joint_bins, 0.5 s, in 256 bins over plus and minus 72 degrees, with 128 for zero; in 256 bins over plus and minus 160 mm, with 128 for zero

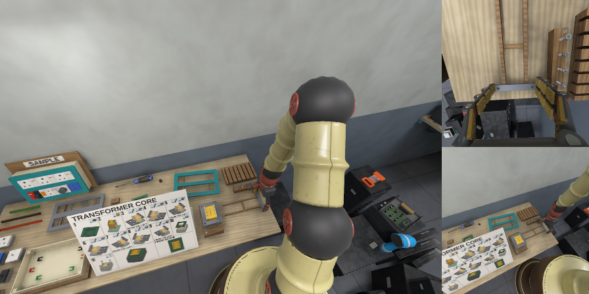R joints 18 26 15 127 1 11 70, 414 -121 782, 0 0 -100, 100 2 0, 96. Torso joints 186. Base. Camera 53 172 1675, 64 -15 -75, -22 -97 0

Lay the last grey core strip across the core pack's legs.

127 123 126 130 128 133 129 177 128 128 128 128
